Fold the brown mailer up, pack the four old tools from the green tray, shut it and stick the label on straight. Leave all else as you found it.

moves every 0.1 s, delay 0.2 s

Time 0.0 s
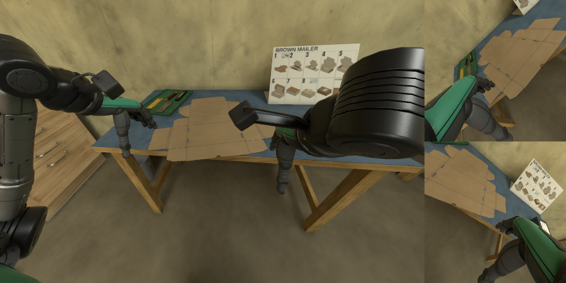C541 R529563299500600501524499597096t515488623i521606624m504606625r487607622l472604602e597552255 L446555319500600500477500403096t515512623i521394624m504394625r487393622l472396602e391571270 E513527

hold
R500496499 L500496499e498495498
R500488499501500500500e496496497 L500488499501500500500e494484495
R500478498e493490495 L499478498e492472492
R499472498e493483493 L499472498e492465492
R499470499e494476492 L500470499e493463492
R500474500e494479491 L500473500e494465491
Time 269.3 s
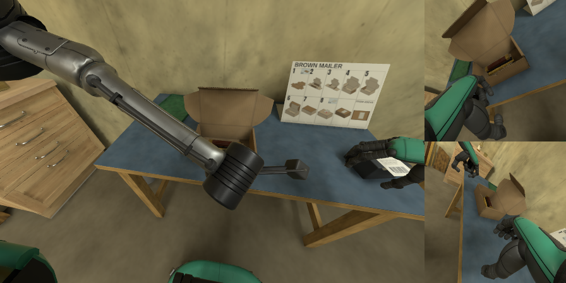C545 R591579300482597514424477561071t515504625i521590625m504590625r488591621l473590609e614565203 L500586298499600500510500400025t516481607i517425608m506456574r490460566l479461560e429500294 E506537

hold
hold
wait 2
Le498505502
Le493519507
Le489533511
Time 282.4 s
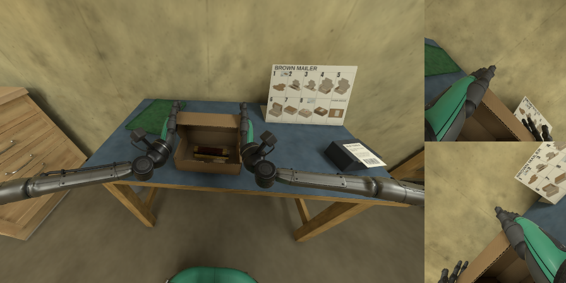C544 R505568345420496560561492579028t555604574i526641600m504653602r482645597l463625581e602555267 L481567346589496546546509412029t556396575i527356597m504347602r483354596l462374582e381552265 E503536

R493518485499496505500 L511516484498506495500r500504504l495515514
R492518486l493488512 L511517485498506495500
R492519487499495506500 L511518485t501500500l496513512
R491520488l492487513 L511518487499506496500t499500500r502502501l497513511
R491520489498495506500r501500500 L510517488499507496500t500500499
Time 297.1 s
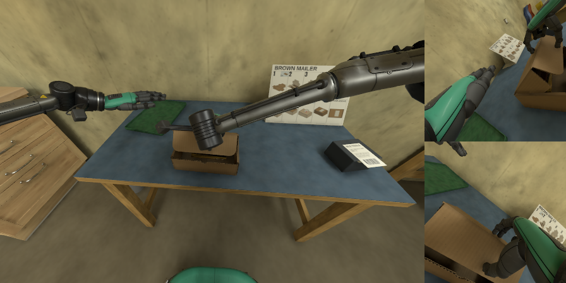C544 R495582339504595531512469594061t514509624i524585625m507586625r490540566l478539559e565507287 L433574361538589524426545451029t555396574i527356597m504347602r482356597l460377585e375530261 E503536

R499520492513500499500t501506500i500495500m500496500e495537510
R498518490498500500500t501506500i500495500m500496500e507532505
R498514489484501501500t501504500i500497500e516522501
R498510490476501502500t500499500i500499500m500500499e518510498
R498513489474500503500t499498500m500499500e515506498
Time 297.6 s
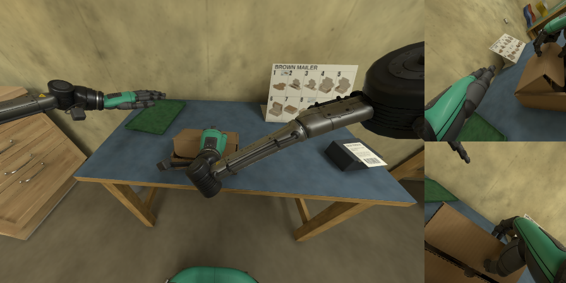C544 R494590336507584554511446584048t515516624i524579625m506580625r490541563l479539557e562521291 L433574361538589524426545451029t555396574i527356597m504347602r482356597l460377585e375530260 E503536

R498511492477499503500t499497500i500501500m500501500
R499512494481499503500t499497500i500502500
R500509497488500501500t500496500i500503500m500501500
Rt500494500i500506500m500504500
R500500499t500493500i500507500m500506500r500500501l500500501
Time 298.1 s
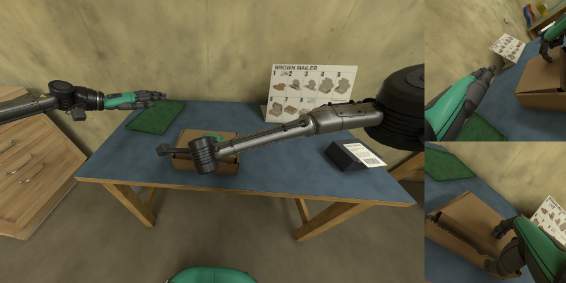C544 R493596331503598518513482597051t514515624i524580625m506582625r490541563l479539557e569525291 L433574361538589524426545451029t555396574i527356597m504347602r482356597l460377585e375530260 E503536

Rm500507500r500500502l500500502
Rt501496500m500504500
Rm500501500l500500502
Rm500499500r500499501
R502499501
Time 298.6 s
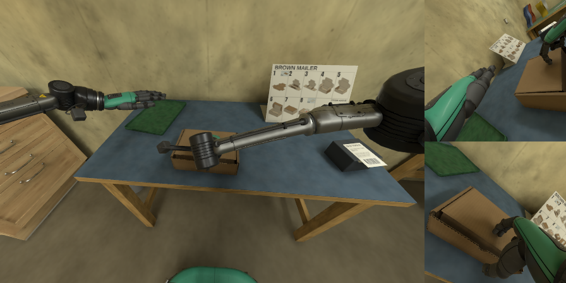C544 R493598330503599514513486598067t515506624i524588625m507590625r490541565l479539559e569526291 L433574361538589524426545451029t555396574i527356597m504347602r482356597l460377585e375530260 E503536

hold
Rm500499500
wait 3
R500502500
R500503500
R500504500
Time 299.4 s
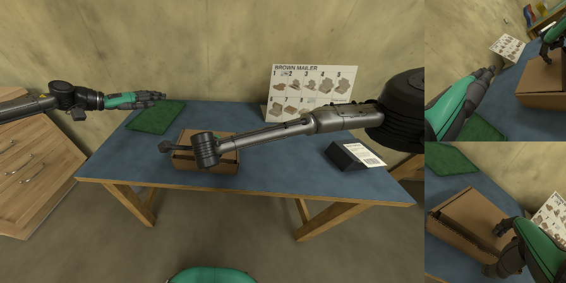C544 R493597330503599514513486598067t515506624i524588625m507588625r491540566l479539560e569526290 L433574361538589524426545451029t555396574i527356597m504347602r482356597l460377585e375530260 E503536

R500505499
hold
hold
hold
R502484499
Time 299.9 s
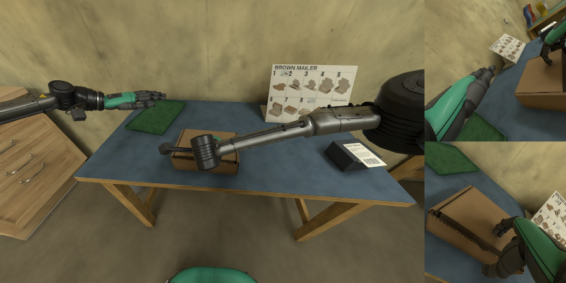C544 R493599330503599514513486598067t515506624i524588625m506588625r491540566l479539560e569527291 L433574361538589524426545451029t555396574i527356597m504347602r482356597l460377585e375530260 E503536

R507470498500500501500t500501500i500499500m500498500
R527469496503498502500t500505500i500497500m500497500l500500499e535483486
R548482491505496504500t500513499i500493500m500494499r500500498l500500498e556489475
R564491488507495505500t500502500i500499500m500499500r499500500l500499500e573496461
R569495487508495505500t500509500i500494500m500494500r499501498l500500499e575503449
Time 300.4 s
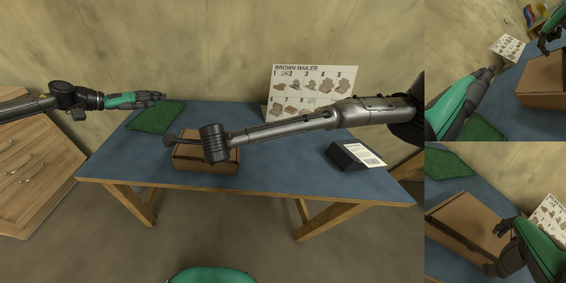C544 R500590329501599516512484598062t515508624i524586625m506586625r491540566l479539559e576523288 L433574361538589524426545451029t555396574i527356597m504347602r482356597l460377585e376530260 E503536

R570496487508495505500t500496500i500501500m500500501r500500501l500500501e575508434
R570498487507495505500t500498500i500499500m500499500e570516419
R570498491507495505500e560523406
R571500494507495505500t499500500r500500501e545528398
R571500491507495506500t500506500i500497500m500497500r500501500
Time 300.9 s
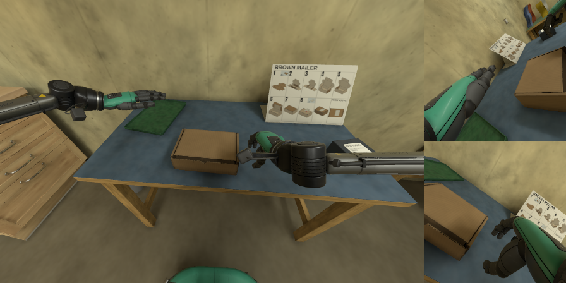C544 R533587323489595529504472596055t515512624i524582625m507582625r490540565l478539559e611525260 L433574361538589524426545451029t555396574i527356597m504347602r482356597l460377585e375530260 E503536

R570499486507495506500t500502500i500498500m500498500r500500501
R568497481507495505500t500505500i500497500m500497500r499500500e495521399
R565496480507494505500t501512498i500493499m500494499r500500497l501500498
R552496485506495504500t500501500i500499500m500499500r500500499l501500500
R536498492505497503500i500500501m500499500r500500501
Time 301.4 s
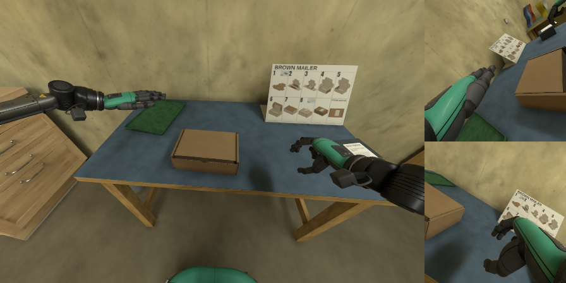C544 R566586316478589539498460592048t515516624i524579625m506579625r490540566l478539559e622539208 L433574361538589524426545451029t555396574i527356597m504347602r482356597l460377585e375530260 E503536

R524499496503498502500i500502501m500501501l500500501
R523500496502498502500
R523499496502498502500
R524499496503499502500t500501500i500498500m500499500
R530499495504499503500e496458513
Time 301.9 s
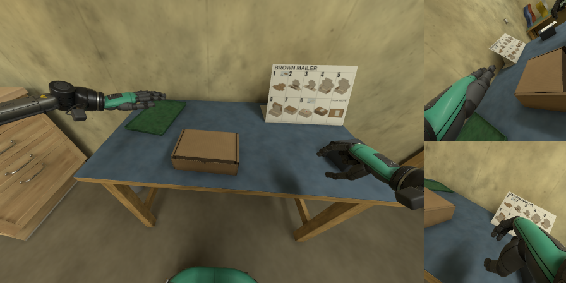C544 R583585312472585544496453588046t515516624i524578626m507578625r490540566l479539559e618530193 L433574361538589524426545451029t555396574i527356597m504347602r482356597l460377585e375530260 E503536

R538500494505498503500m500499500e495465512
R544500492505496504500t500502500i500498500m500498500e496474512
R553499490506495504500t500504499i500497499e499486512
R562498488507495505500t500501500e503496512
R568499487507495506500t500503500i500497500m500498500
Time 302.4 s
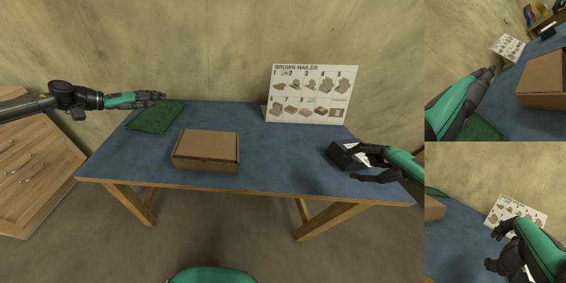C544 R601584308465580549495446584042t515518624i524575626m506576625r490540566l479539559e617511198 L433573361538589524426545451029t555396574i527356597m504347602r482356597l460377585e375530260 E503536

R569499487507495506500t501511498i499494499m500494498r500500498l500500498
R570498487508495505500t500502500i500499500m500497500r501500500l501500500
R568498488508495505500t500508499i500496499m500495499r500500499
R548499491506496504500t499496501i501502501m500501501r500500501l500500501
R521500496
